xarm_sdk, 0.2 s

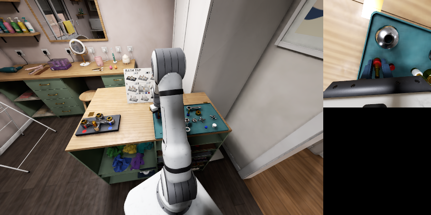R 508 -172 27, -1 0 -100, -3 -100 0, 23. Base. Head -31 43. Camera -5 107 657, 63 -38 -68, -51 -86 0
arm.set_servo_cartesian([508.2, -172.2, 26.9, 180.0, 0.5, -1.5])
arm.set_gripper_position(177)
base.move(0.0, 0.0, 0.0)
head.move(-30.9, 42.7)

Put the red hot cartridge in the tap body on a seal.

arm.set_servo_cartesian([508.2, -172.2, 26.9, 180.0, 0.4, -1.6])
arm.set_gripper_position(95)
base.move(-0.1, 0.0, 0.0)
head.move(-30.8, 42.7)
